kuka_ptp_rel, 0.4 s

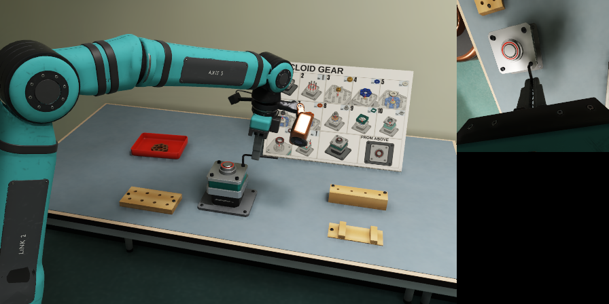R joints 44 12 93 4 81 50, 569 -463 137, -5 13 -99, 100 -8 -6, 4. Camera -499 -557 749, 86 14 -49, 15 -99 -1

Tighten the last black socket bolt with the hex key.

PTP_REL {A1 0.10, A2 -0.03, A3 0.07, A4 0.22, A5 -0.02, A6 2.06}
GRIP(0.5)
